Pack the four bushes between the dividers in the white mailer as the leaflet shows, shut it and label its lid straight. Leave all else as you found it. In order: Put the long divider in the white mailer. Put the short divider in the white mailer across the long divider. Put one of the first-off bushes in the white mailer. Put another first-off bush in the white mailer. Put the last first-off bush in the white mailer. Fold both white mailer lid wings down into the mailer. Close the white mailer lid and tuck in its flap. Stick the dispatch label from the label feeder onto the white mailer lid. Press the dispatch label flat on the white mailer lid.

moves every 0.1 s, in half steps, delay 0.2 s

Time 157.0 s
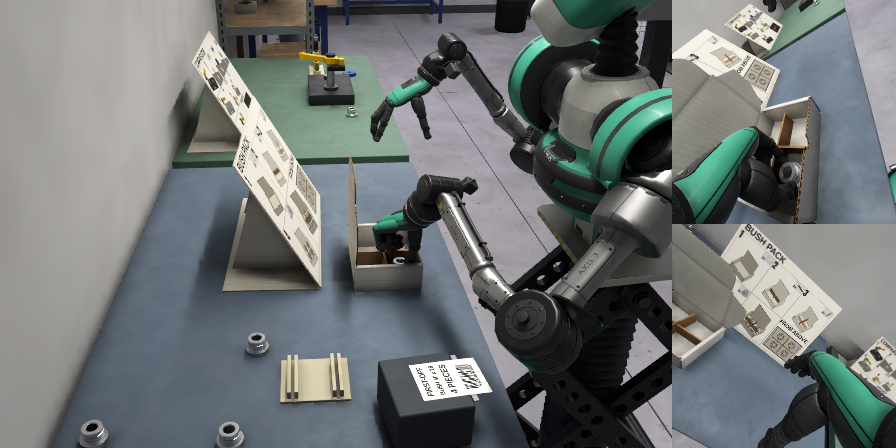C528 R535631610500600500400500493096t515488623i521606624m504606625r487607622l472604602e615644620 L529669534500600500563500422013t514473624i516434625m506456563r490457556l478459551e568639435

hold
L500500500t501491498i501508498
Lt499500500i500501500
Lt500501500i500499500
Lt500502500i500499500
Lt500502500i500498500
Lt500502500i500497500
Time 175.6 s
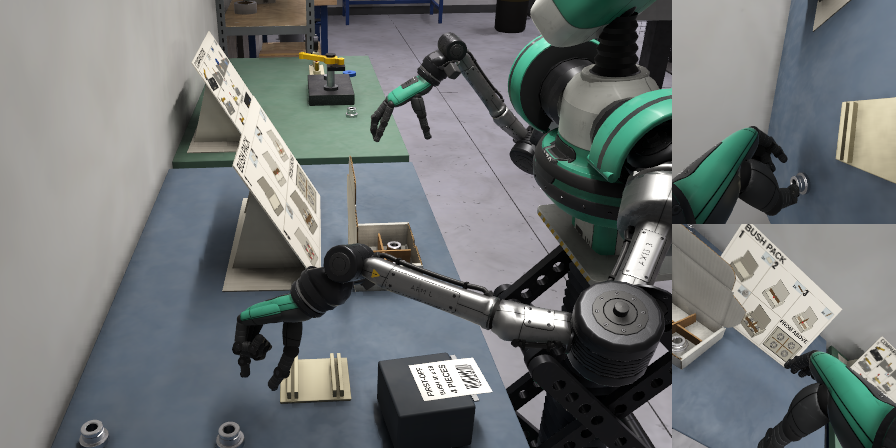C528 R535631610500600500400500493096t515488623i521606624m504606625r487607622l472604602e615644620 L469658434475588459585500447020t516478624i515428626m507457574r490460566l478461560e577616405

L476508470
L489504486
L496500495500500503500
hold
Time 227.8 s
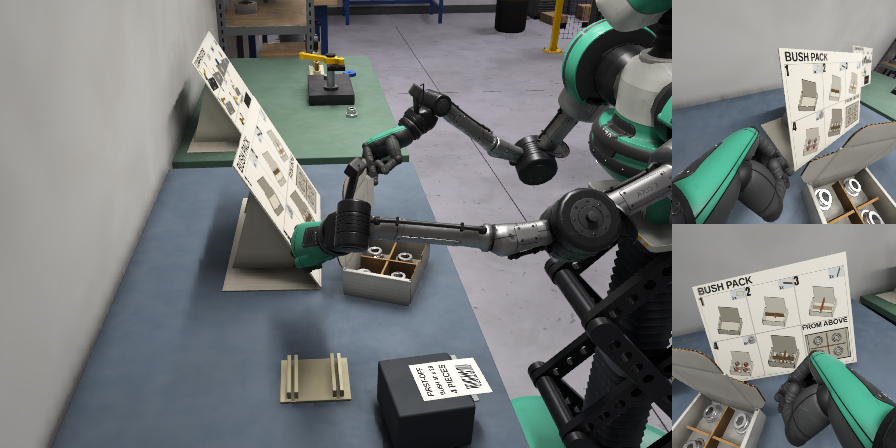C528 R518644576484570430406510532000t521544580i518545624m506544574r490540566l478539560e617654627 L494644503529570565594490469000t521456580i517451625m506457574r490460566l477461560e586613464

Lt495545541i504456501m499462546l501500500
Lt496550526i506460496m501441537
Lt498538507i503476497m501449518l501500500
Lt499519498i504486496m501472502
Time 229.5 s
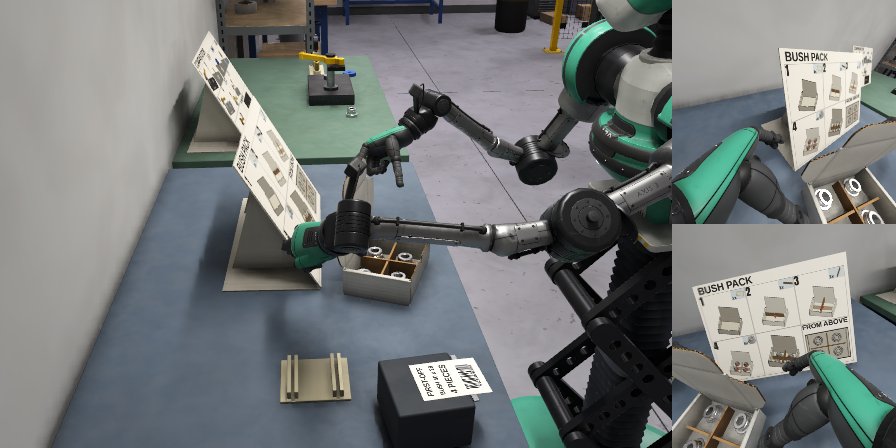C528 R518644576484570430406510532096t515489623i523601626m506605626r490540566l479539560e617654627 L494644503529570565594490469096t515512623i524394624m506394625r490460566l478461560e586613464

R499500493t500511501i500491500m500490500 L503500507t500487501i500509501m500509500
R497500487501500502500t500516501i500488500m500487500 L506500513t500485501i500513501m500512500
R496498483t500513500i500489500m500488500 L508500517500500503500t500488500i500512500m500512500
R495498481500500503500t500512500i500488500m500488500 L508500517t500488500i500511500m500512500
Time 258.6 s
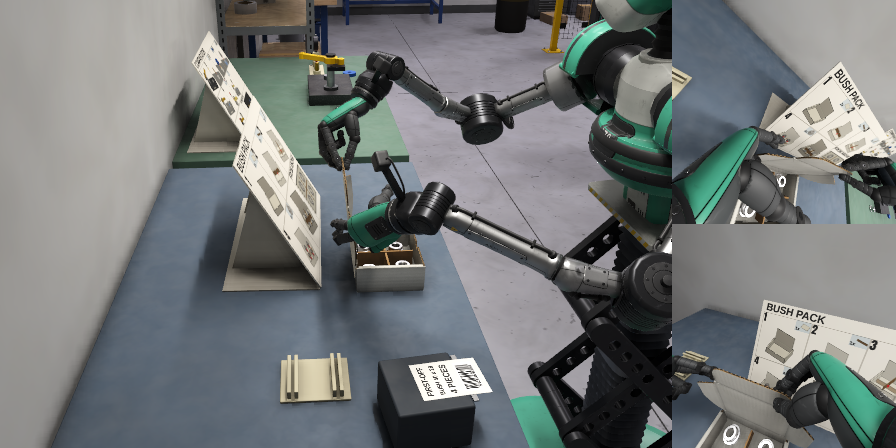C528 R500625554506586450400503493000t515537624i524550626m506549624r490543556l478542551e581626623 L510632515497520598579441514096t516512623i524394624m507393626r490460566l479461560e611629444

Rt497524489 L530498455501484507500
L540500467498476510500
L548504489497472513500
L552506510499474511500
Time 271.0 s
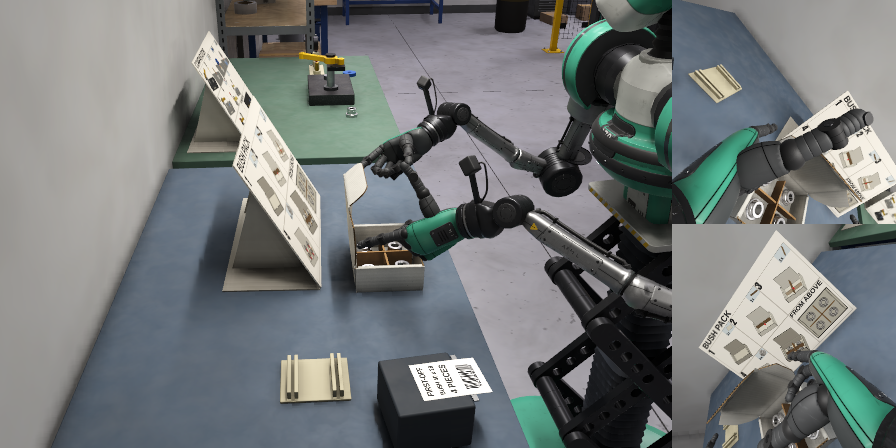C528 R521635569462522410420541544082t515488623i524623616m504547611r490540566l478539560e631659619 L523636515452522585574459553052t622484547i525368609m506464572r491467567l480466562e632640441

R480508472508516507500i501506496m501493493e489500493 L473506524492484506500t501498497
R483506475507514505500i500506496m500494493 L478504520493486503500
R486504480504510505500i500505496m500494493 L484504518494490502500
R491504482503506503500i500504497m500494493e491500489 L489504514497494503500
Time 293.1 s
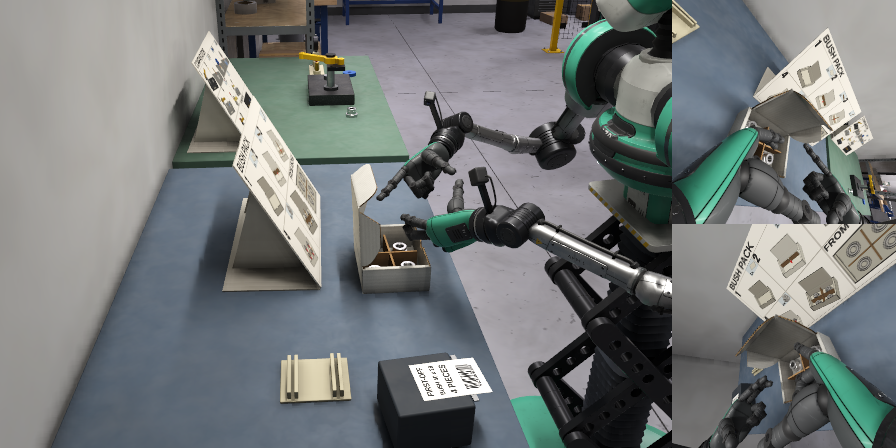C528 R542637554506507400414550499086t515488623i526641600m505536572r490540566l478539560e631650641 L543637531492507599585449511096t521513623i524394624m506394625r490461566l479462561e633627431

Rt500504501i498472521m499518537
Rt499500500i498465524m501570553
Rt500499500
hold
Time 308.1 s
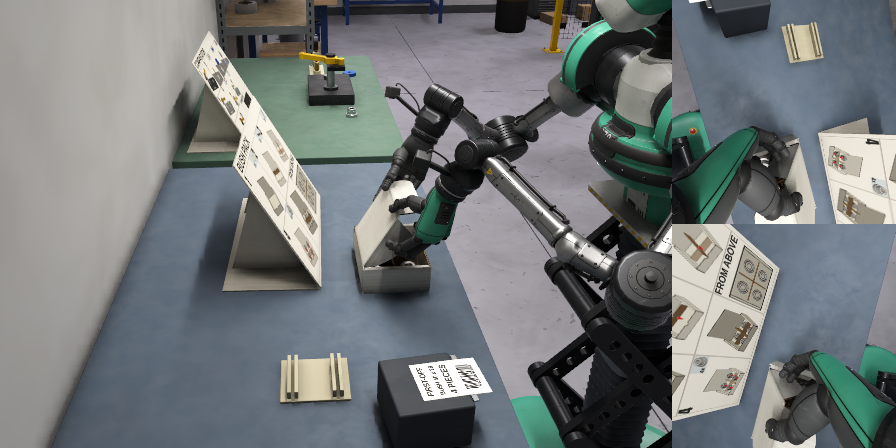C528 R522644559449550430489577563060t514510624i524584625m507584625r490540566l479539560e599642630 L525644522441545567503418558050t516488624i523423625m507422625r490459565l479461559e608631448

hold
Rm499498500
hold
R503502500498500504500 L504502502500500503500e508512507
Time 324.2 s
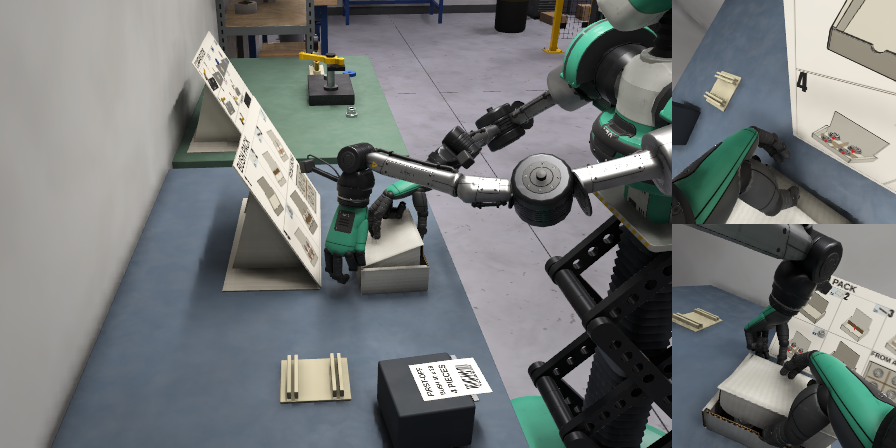C528 R528659542485593465402481494074t515502624i524588625m507592625r490540566l479539559e596636636 L502667529518591538538458582039t514480624i523426625m506426625r490459565l479461559e581612493

Rr500500497l500500498
hold
R506510501501500492500t500504501i500502501m499497501r500500499
R513510500500500487500t500497500i500508500m499503501r500500502l500500502 Lt498506500
R513510500501500486500t500491500i500512500m499506501r499500504l501499503
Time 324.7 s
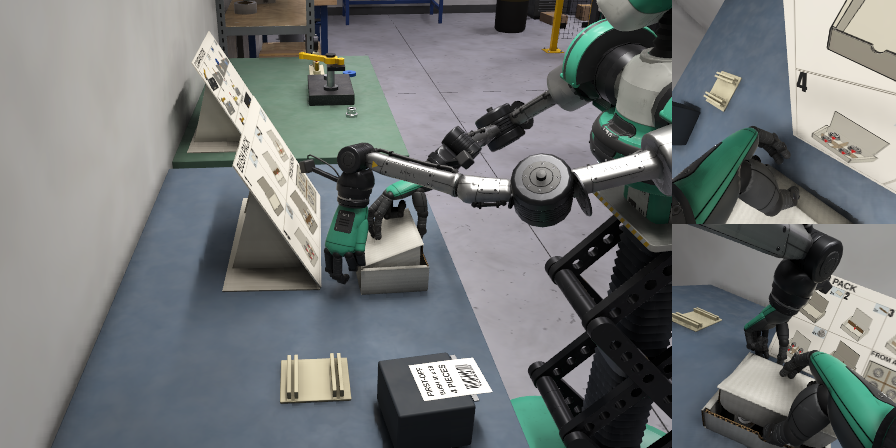C528 R528659542485593466402482494071t515503624i524586625m507592624r491540561l479540556e596636636 L502667529518591538539458582039t514480624i523426625m506426625r490459565l479461559e581612493

R510510500501500486500t500491499i500510499m499504501
Rm498503501r500500502l500500502
Rt500498500r500500502
R503510500i500501500m497498502 Lt498504500
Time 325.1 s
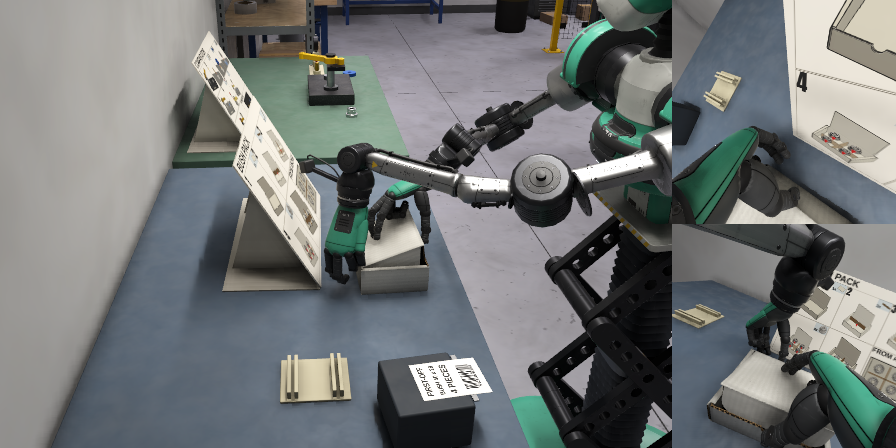C528 R530659542490594466401488494091t515495624i524598625m508602624r490540564l479539559e596636635 L502668529518591538539458582040t515481624i523426625m506426625r490459565l479461559e581612493

Rm497496502
Rm497495502
Rm497494502 Lt498504501
R503514500m497493501
R503516500m497492501
R506520501m497491501e498498504 Lt498503500
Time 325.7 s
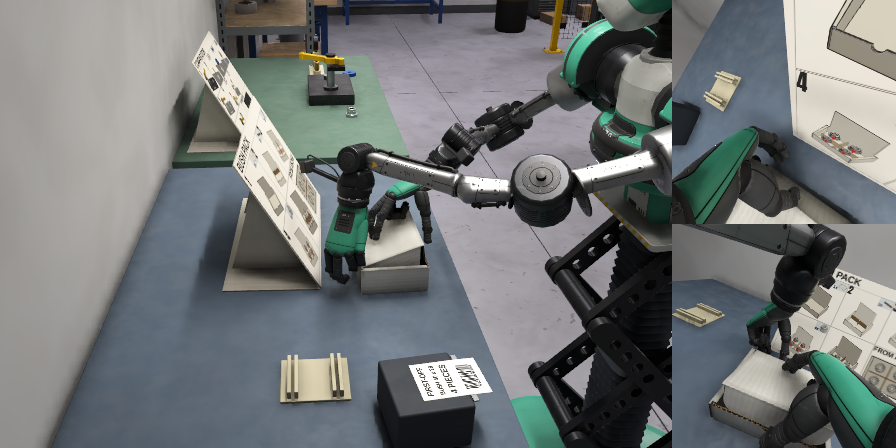C528 R530659542490594466401487494093t515494624i524600625m507604625r490540566l478539559e596636635 L502667529518591538539458582040t515481625i523426625m506426625r490459565l479461559e581612493

hold
Rm497490502
Rm497490502
Rm497489502
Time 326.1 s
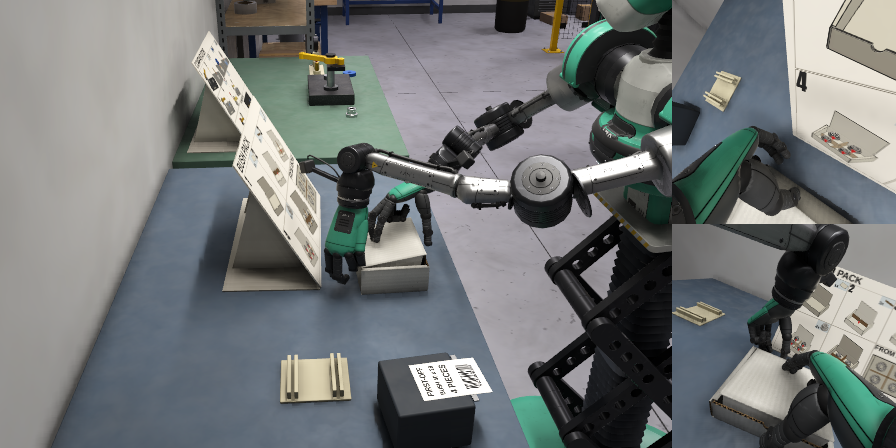C528 R530660542490594466401487494093t515494624i524600625m507603625r490540566l478539559e596635636 L502668529518591538539458582041t515482625i523426625m506426625r490459565l479461559e580613493

hold
R504514502m497488501 Lt498502500
R503516500 Lt500499500
R504520499m499491500 Lt501498499
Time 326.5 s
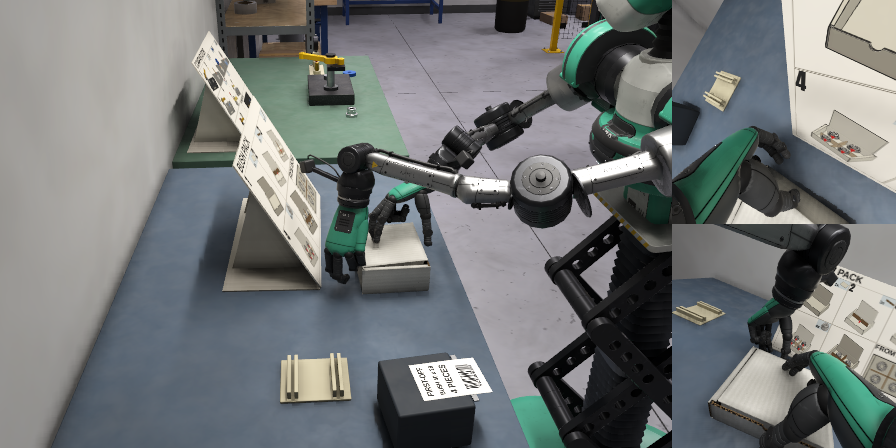C528 R530660542491594466401488494091t515494624i524600625m505600626r490540566l478539559e596635636 L502668529518591538539458582042t514483625i523426625m506426625r490459565l479461559e581613493

R506522501
R504518499 Lt501498500
Rm499493501
hold
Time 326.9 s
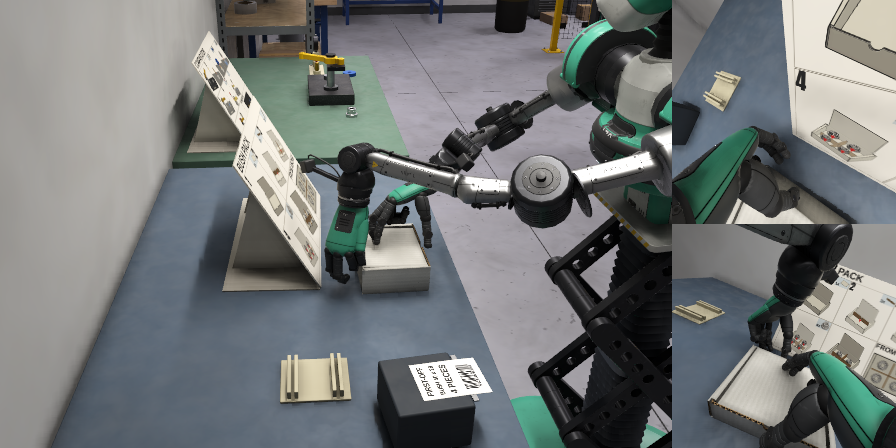C528 R530662542490594466401487494091t515494624i524600625m506599625r490540566l478539559e596636636 L502668529518591538539458582040t514481624i523426625m506426625r490459565l479461559e581613493

R504514499
hold
hold
hold
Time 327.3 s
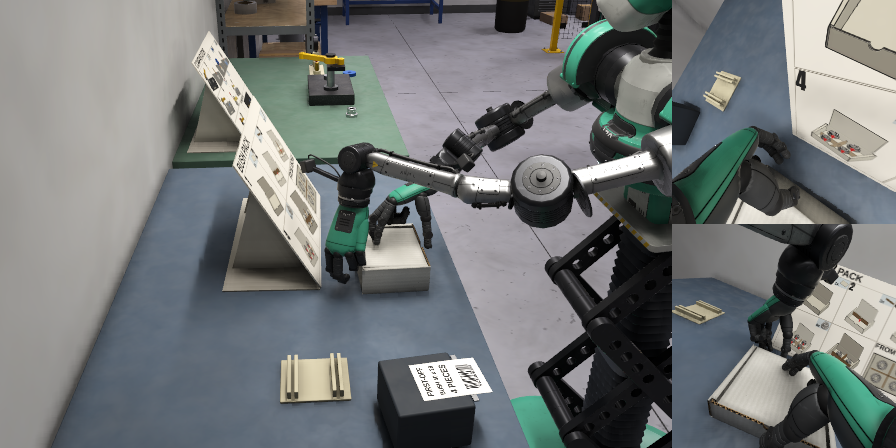C528 R530662542490594466401487494091t515494624i524600625m506599625r490540566l478539559e596636636 L502668529518591538539458582039t515481625i523426625m506426625r490459565l479461559e581613493

Rm499493502
L499498498t500498500i500501500m500502500
R503498500 L497472490t500495500i500505500m500505500e495486484
R501478502 L494440477t500495500m500505500
R497462505 L497424461498502504500t500499500i500502500m500501500
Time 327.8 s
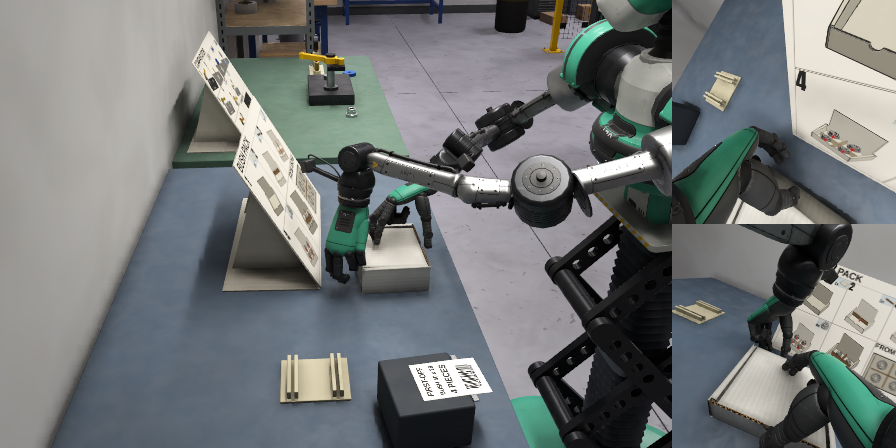C528 R531662542490594466401487494091t515494624i524600625m506599625r490540566l478539559e596636636 L502667529518591538539458582039t515480625i523426625m506426625r490459565l479461559e581613493

R493452508m500502499 L505428455493504508500t501494499i500502500m500503499
R491456515m501506499 L514438447487508516500t500499500i500501500m500501500
R487460518m501506499 L522448444480510524500t500496500i500502500m500502500
R479466525m501504499 L532458438477512529500t500501500m500500501
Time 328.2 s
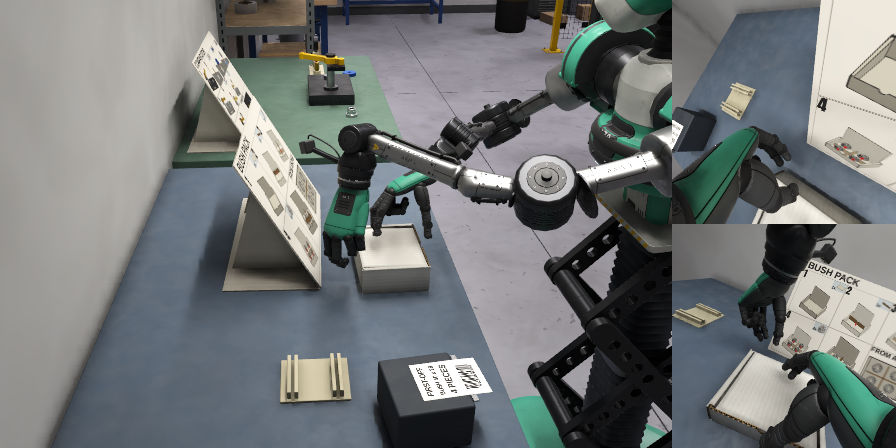C528 R530654543492594466401490494089t515494624i524600625m505594626r490540566l478539559e594633637 L502653521515593535542462583028t515474624i523431625m506431625r490459565l479461559e580610481

R471470528 L537462434477512529500
R468476531 L543468432477512529500e541506405
R468482531 L548474433477512529500
R478488523 L554482430477512529500m500500499
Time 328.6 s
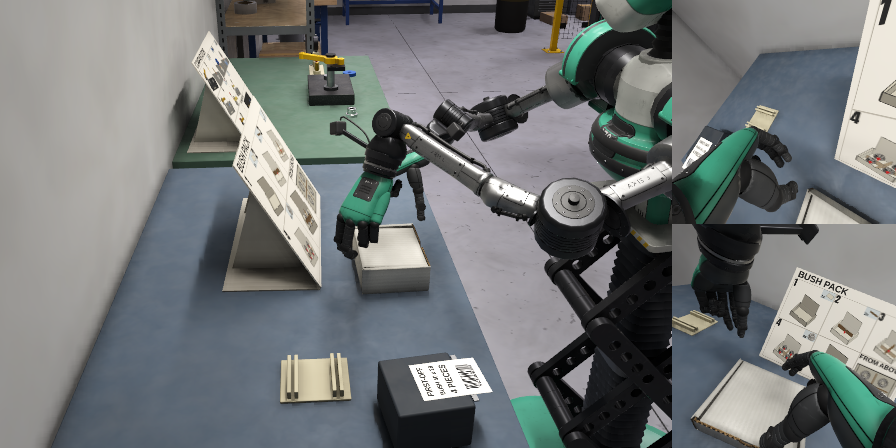C528 R526648548493594466401490494091t515494624i524600625m506599625r490540566l478539559e593630638 L507645509499598521553483583027t515474624i523432625m506432626r490459565l479461559e585612466

L556488426477512529500
L558496425476512527500
L559500427476512527500
L563506428477512529500e591484421
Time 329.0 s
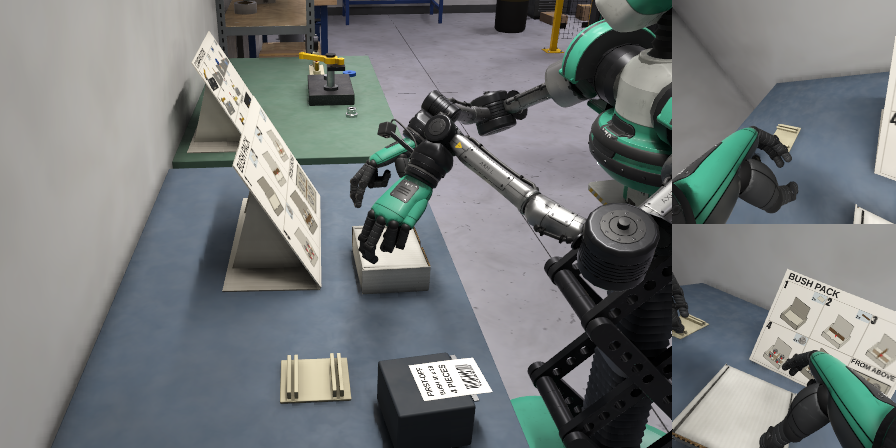C528 R521646553493594466401490494091t515494624i524600625m506600625r490540566l478539559e592628640 L518640492476597504561512578027t515475624i523432625m506432625r490459565l479461559e601613443

L567510433477512529500
L569510436477512529500
L569512439477512529500
L570514441477512529500
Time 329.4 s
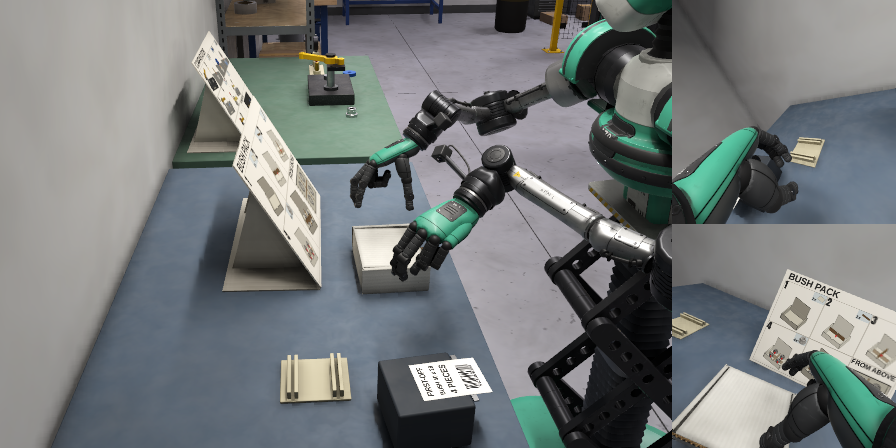C528 R521646552493594466401490494091t515494624i524600625m506600625r490540566l478539559e592628640 L529641479459591492563534570027t515475624i523432625m506432625r490459565l479461559e615611431

L570516443477512529500
L567520446477512529500
L563522447477512529500
L557526449478512530500
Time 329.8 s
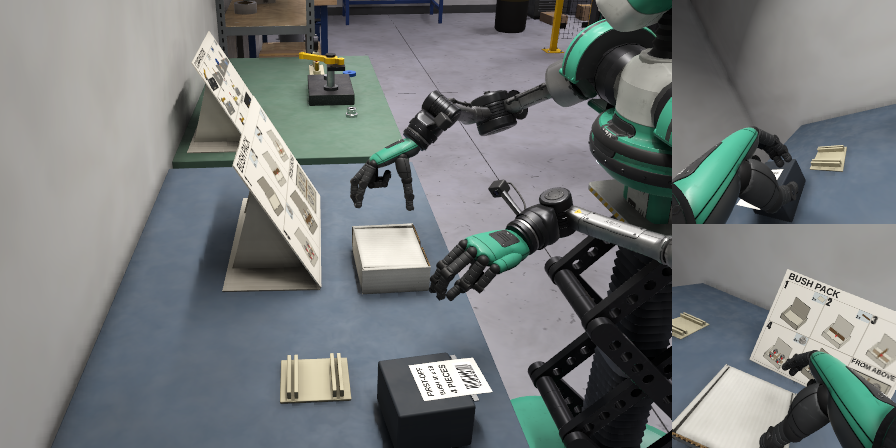C528 R522646552493594466401490494091t515494624i524600625m506600625r490540566l478539559e592628640 L544643465438576482558560555027t515475624i523432625m506432625r490459565l479461559e641602420

L549526450477512532500
L542530450475512530500
L535534454477512529500
L523526471485508520500
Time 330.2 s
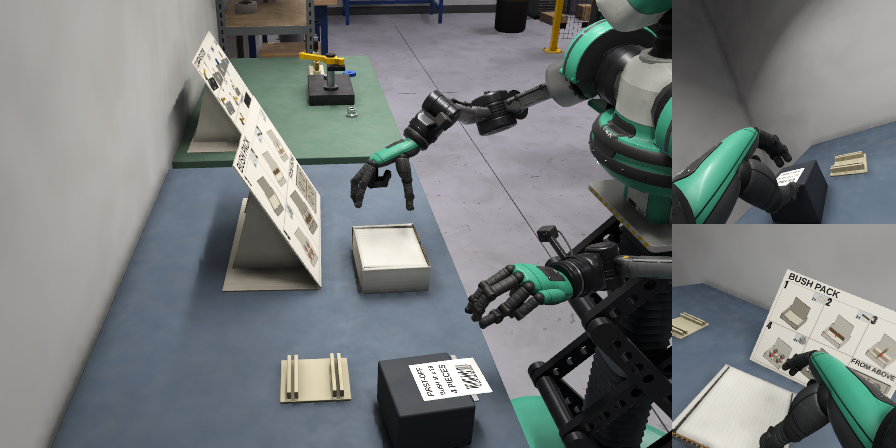C528 R522646552493594466401490494091t515494624i524600625m506600625r490540566l478539559e592628640 L555648454421557477547579539027t515475624i523432625m506432625r490459565l479461559e651596418

hold
L502500499
L498498501498500501500
hold
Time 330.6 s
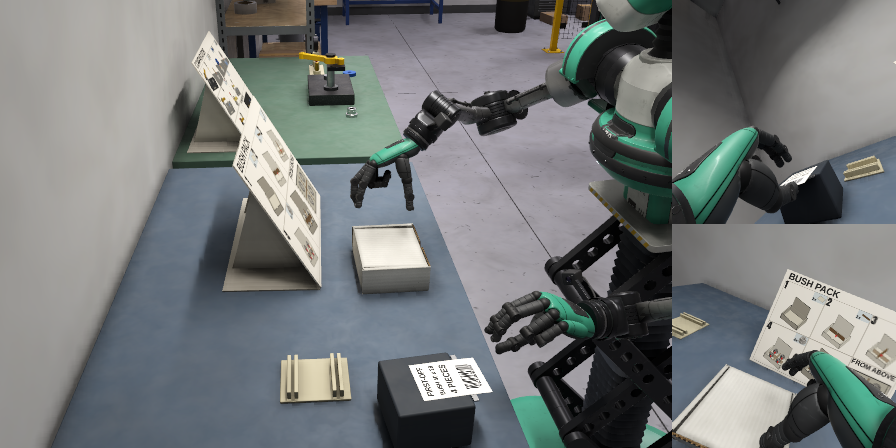C528 R521646552493594466401490494091t515494624i524600625m506600625r490540566l478539559e592628640 L559652449415546476539587529027t515475624i523432625m506432625r490459565l479461559e651597418

L500500500
hold
L508508488493504511500
L517522473484508521500
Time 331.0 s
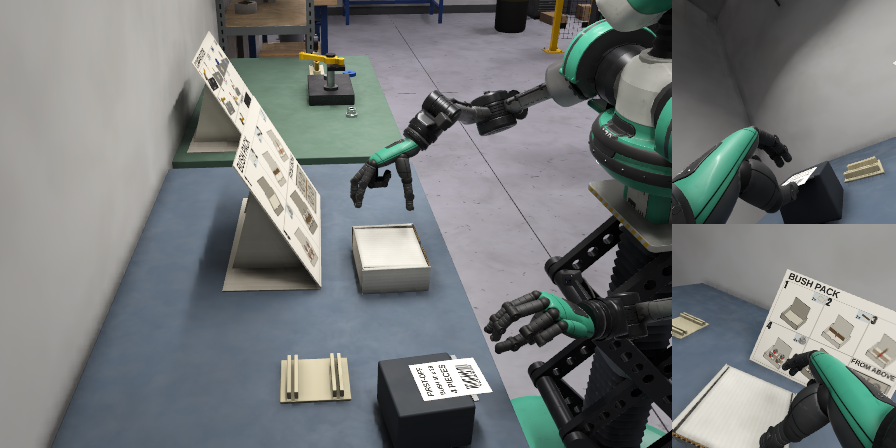C528 R521646552493594466401490494091t515494624i524600625m506600625r490540566l478539559e592628640 L559652449414545476538588529027t515475624i523432625m506432625r490459565l479461559e651597418

L516532466479510528500
R500500500 L512534467477512529500
L503530475477512529500
L495526481477512529500
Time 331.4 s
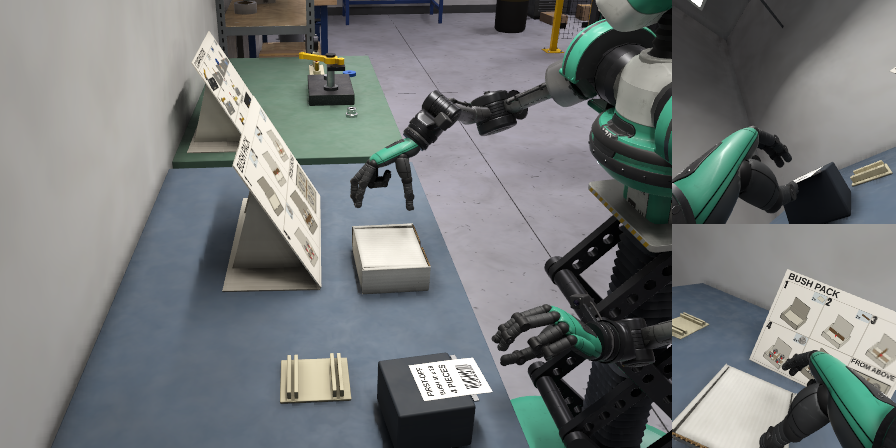C528 R522646552493594466401490494091t515494624i524600625m506600625r490540566l478539559e592628640 L561656444407530477526595517027t515475624i523432625m506432625r490459565l479461559e649603419

L491516489484508521500
hold
hold
hold
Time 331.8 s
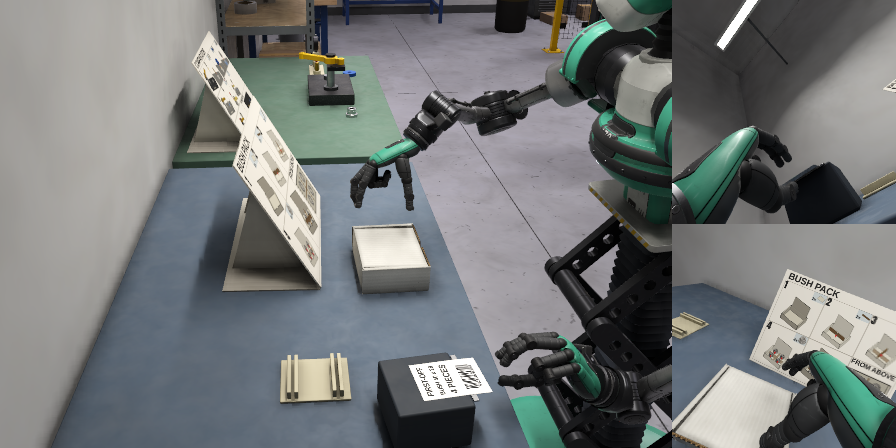C528 R521646552493594466401490494091t515494624i524600625m506600625r490540566l478539559e593628640 L560659440402511481511599503027t515475624i523432625m506432625r490459565l479461559e646610421

hold
L481502495500500503500
L462502492499500506500
L457502491e475516507
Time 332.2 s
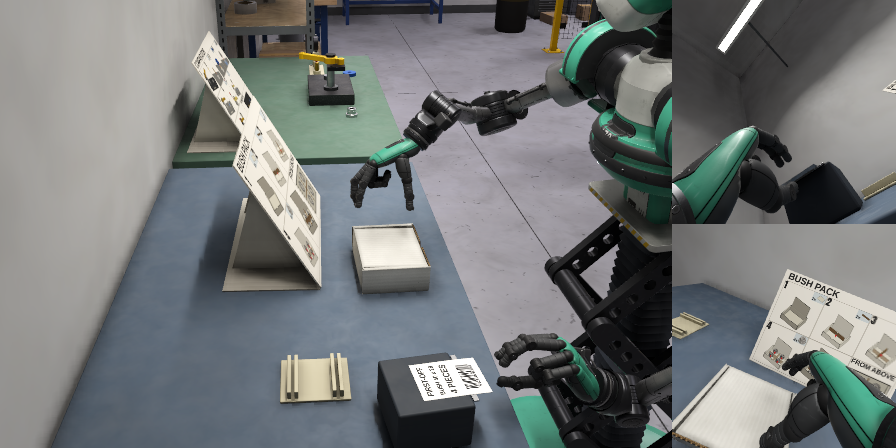C528 R522646552493594466401490494091t515494624i524600625m506600625r490540566l478539559e593628640 L560659440402510481510599502027t515475624i523432625m506432625r490459565l479461559e645611421

L464500493500498503500
L473500496
L485498497
L493498498
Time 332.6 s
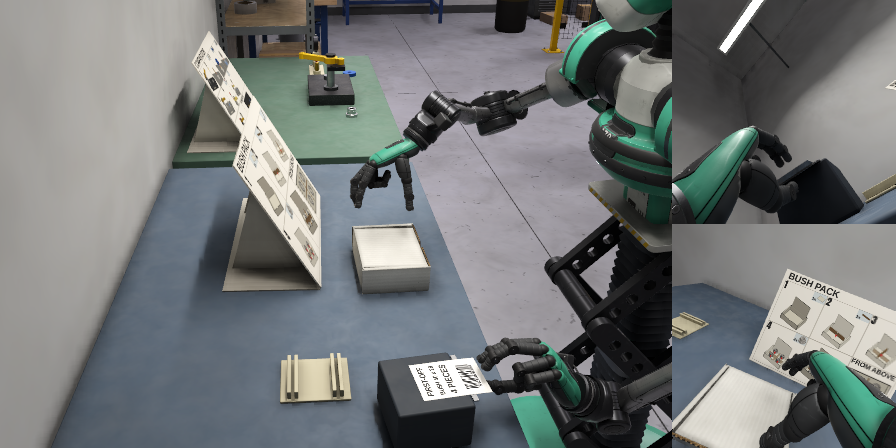C528 R521646552493594466401490494091t515494624i524600625m506600625r490540566l478539559e592628640 L551660439402507480507600502027t515475624i523432625m506432625r490459565l479461559e641614423

hold
hold
hold
Lt500496500i500505500m500504500
hold
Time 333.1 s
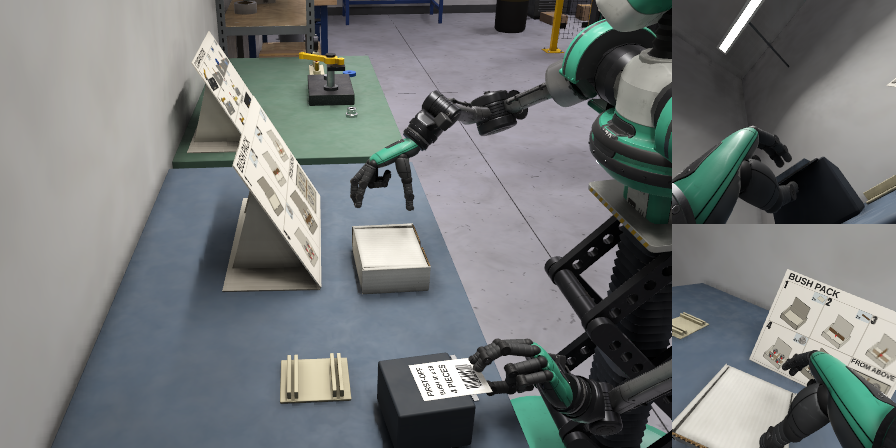C528 R521646552493594466401490494091t515494624i524600625m506600625r490540566l478539559e593628640 L550660438402507480507600502027t515475624i523432625m506432625r490459565l479461559e640614423

Lt500496500i500505500m500504500
Lt500496500i500505500m500504500
Li500505500m500504500
Lt500496500i500505500m500504500
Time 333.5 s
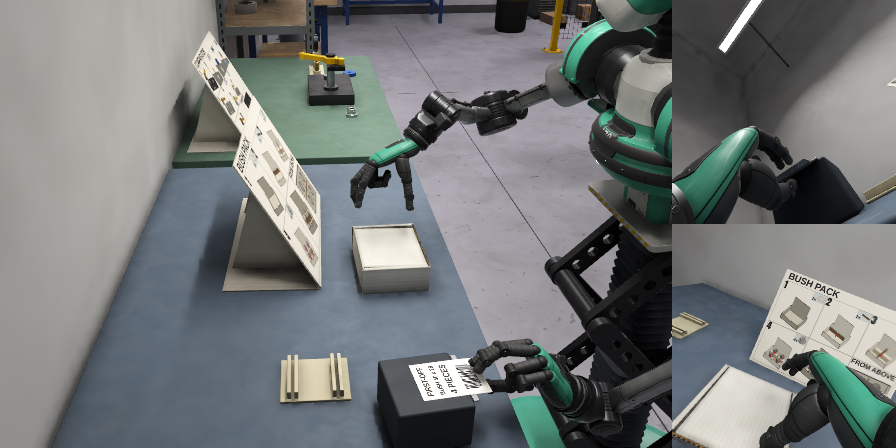C528 R521646552493594466401490494091t515494624i524600625m506600625r490540566l478539559e593628640 L550660438402507480507600502017t515470624i523438625m506437625r490459565l479461559e641614423

Lt500496500i500505500m500504500
Lt500496500i500505500m500504500
Lt500496500i500506500m500504500
Lt500496500i500505500m500505500
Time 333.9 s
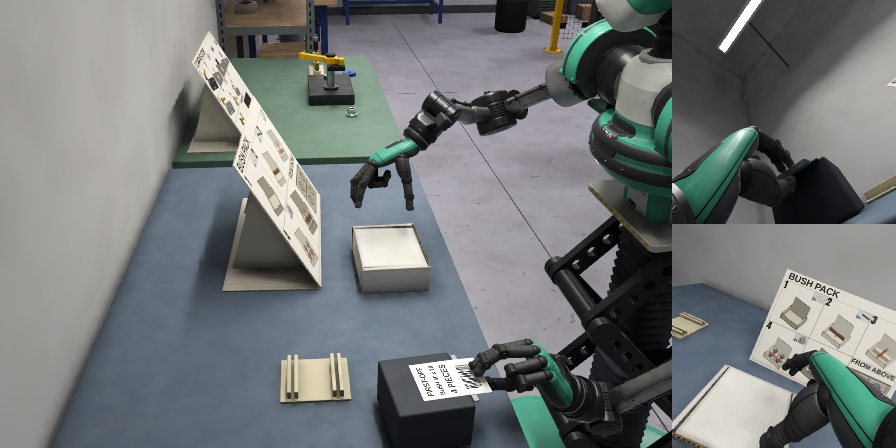C528 R521646552493594466401490494091t515494624i524600625m506600625r490540566l478539559e593628640 L550660438402507480507600502007t515465624i524444626m506442625r490459566l479461559e641614423

Lt499496500i500501499m500505500
Lt499496500m500505500
Lt500496500m499500500
Lt500499499i500502499m500501499
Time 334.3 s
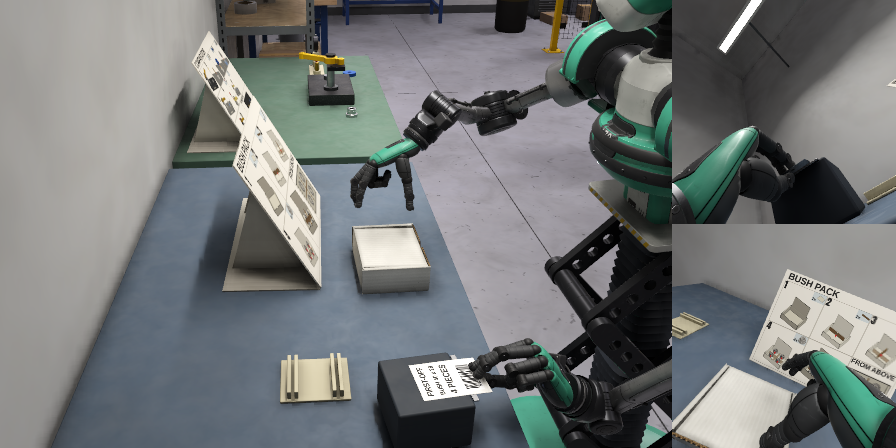C528 R522646552493594466401490494091t515494624i524600625m506600625r490540566l478539559e593628640 L550660438402507480507600502000t515461624i524446626m507446626r490459566l479461559e641614423

Lt501495498i499505499m500504498r500500499l500500499
Lt501490496i498508498m500507497r500500497l500500497
Lt501488495i498508497m499508496
L501500502r500500497
L507500502r500500497l501500498
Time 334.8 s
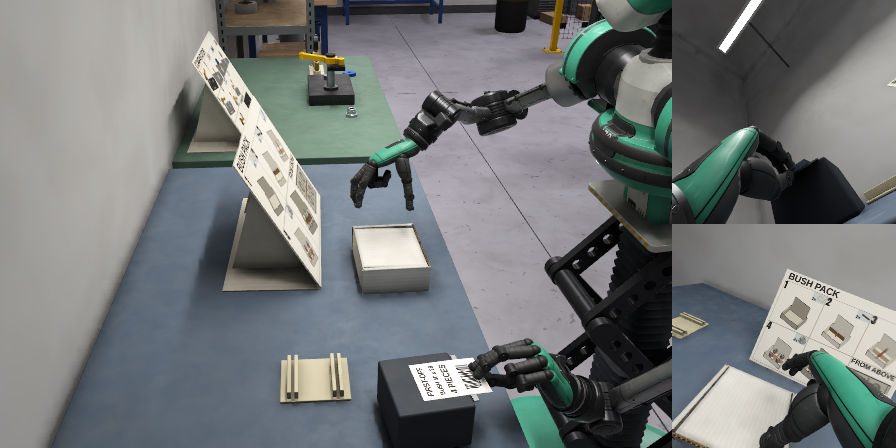C528 R521646552493594466401490494091t515494624i524600625m506600625r490540566l478539559e593628640 L550660438402507480507600502000t515459624i524447626m507447625r490459564l479461558e641614423

L514496501l501499498
L522492505r500500497l500499498
L531488506m500506497l500500498
L538482505r499499497l500500498
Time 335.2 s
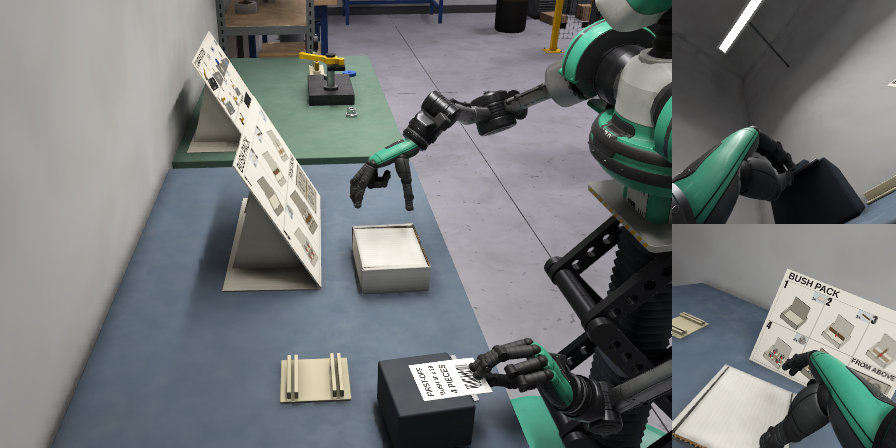C528 R521646552493594466401490494091t515494624i524600625m506600625r490540566l478539559e593628640 L550659438402507480507600502000t515459623i524448625m506447625r491459561l479460555e641613423

L531474506
L525472506
L519476505r500499498l500499499
hold
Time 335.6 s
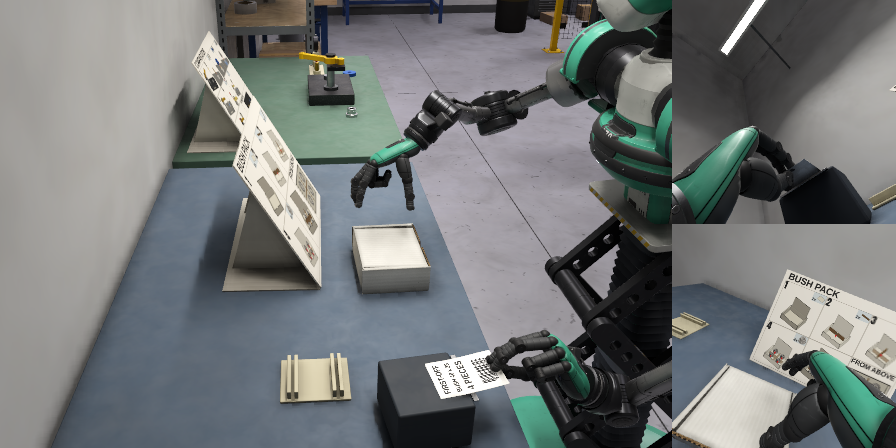C528 R522646552492594466401490494091t515494624i524600625m506600625r490540566l478539559e593628640 L557655440402507480507600502000t515459623i524448625m507448625r490459558l479460552e645608421

hold
hold
L504484502
L508468507
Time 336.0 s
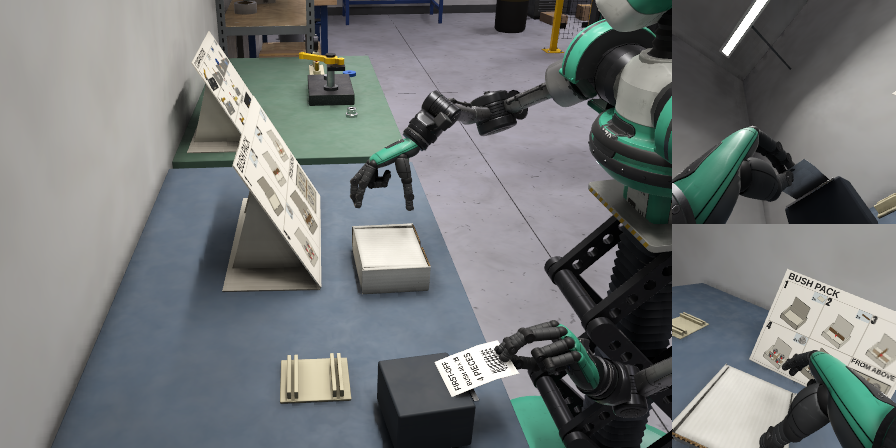C528 R521646552493594466401490494091t515494624i524600625m506600625r490540566l478539559e593628640 L559653440402507480507600502000t515459623i524448625m507448625r490458556l478459552e646606420

L508458514498502501500
L506460523498504501500
L501466543500506500500
L497474557500506500500
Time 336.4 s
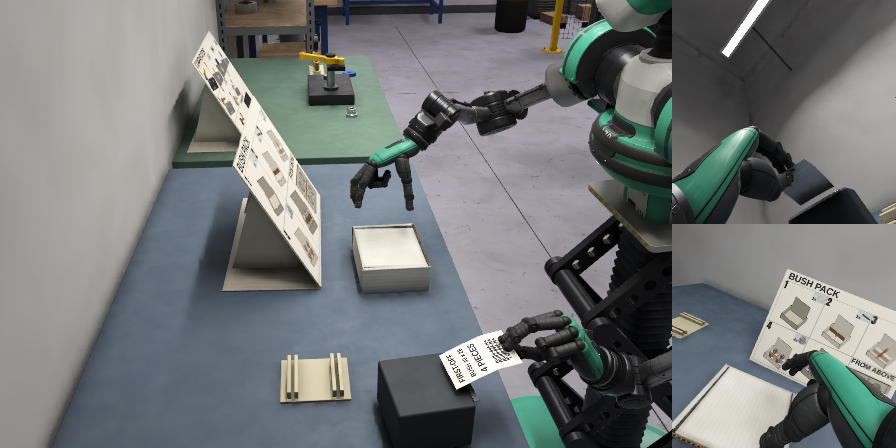C528 R521646552493594466401490494091t515494624i524600625m506600625r490540566l478539559e592628640 L561647442402507481507600501000t515459623i524448625m507448625r490458556l478459551e649602419

L493480570501506502500
L489486573
L492492548500504500500
L497496518
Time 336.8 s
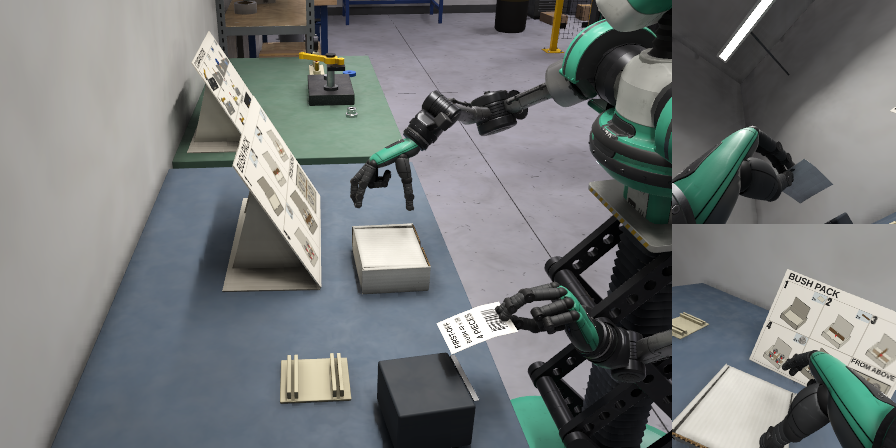C528 R521646552493594466401490494091t515494624i524600625m506600625r490540566l478539559e593628640 L560642454401507484506600502000t515459623i524448625m507448625r490458556l478459551e648603420

hold
hold
hold
hold
